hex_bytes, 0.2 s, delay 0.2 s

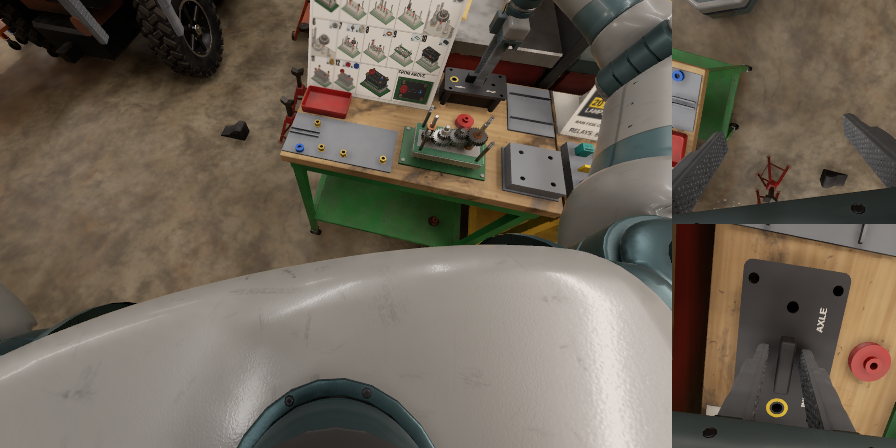R 447 491 679, 0 100 0, -21 0 -98, 34. L -369 261 489, 0 100 0, -98 0 -18, 128. Head -10 69. Camera 556, 0 93 36, 100 0 0

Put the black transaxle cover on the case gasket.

7FD805810800800800FF7800800800800800800000800800
